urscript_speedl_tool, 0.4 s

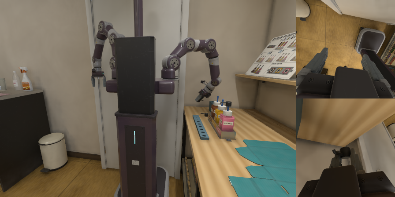R 437 288 1165, -36 77 53, -82 0 -57, 27. L -438 162 1214, 0 100 0, 98 0 -19, 94. Base. Camera 394, 0 23 97, 100 1 0

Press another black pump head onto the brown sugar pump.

speedl(in_tool([0.046, 0.049, -0.184, 0.45, -0.01, 0.53]), a=5) # right
rq_move(229) # right
speedl(in_tool([-0.001, 0.000, 0.000, 0.00, 0.00, 0.00]), a=5) # left
rq_move(0) # left
set_base([0.000, 0.000, 0.000])
